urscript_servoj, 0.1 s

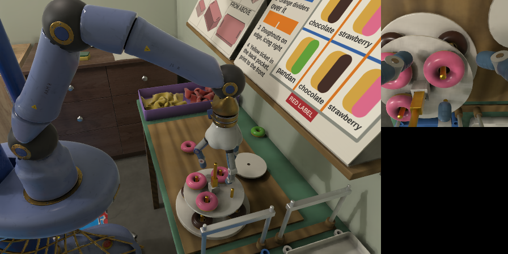R joints 1 26 6 92 -3 62 14, 546 31 116, 1 0 -100, 99 -13 1, 80, tips 0 -48 146, 41 24 146, -41 24 146. Torso joints 416. Base. Camera 515 -483 619, -8 80 -59, 99 10 0
servoj([0.0131, 0.4528, 0.1066, 1.5983, -0.0585, 1.0797, 0.2421])
rq_move(112)
set_thumb([0.000, -0.048, 0.146])
set_index([0.041, 0.024, 0.146])
set_middle([-0.041, 0.024, 0.146])
set_torso([0.416])
set_base([0.000, 0.000, 0.0000])

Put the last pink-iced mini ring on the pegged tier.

servoj([-0.0218, 0.4238, 0.1117, 1.5921, -0.0540, 1.1323, 0.2966])
rq_move(111)
set_thumb([0.000, -0.047, 0.146])
set_middle([-0.042, 0.025, 0.146])
